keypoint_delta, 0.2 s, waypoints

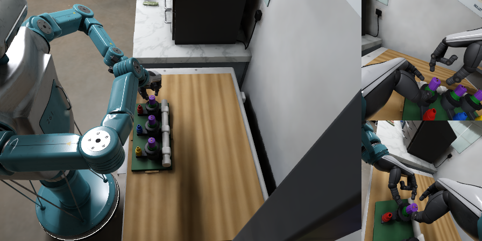R -86 746 686, 0 100 0, 66 0 75, 23, tips 14 20 124, 15 73 126, 6 43 67. L -98 789 720, 29 43 -86, -95 0 -32, 22, tips 15 -21 125, 15 -71 125, 7 -44 66. Base. Camera 900, 3 80 60, 100 -3 0

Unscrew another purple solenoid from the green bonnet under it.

R505481471486502520496498522t501499500i500502500m500500506 L502464504489523511482519502t500499500i500500500m500501506 B500500500
